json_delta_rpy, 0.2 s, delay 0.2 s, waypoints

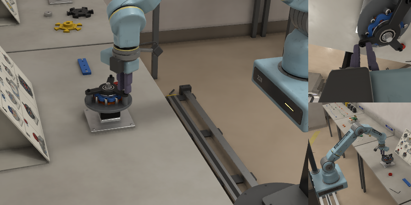R 640 75 120, 0 0 -100, 50 -87 0, 14. Base. Camera 921 1213 743, -26 -83 -49, -96 29 2

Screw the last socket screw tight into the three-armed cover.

{"arm": {"position": {"x": -1.9, "y": -1.5, "z": -0.6}, "rotation": {"roll": 0.0, "pitch": -0.1, "yaw": 18.0}, "grip": 0.21}, "base": {"forward": 0.0, "left": -0.5, "turn_left": 0.0}}
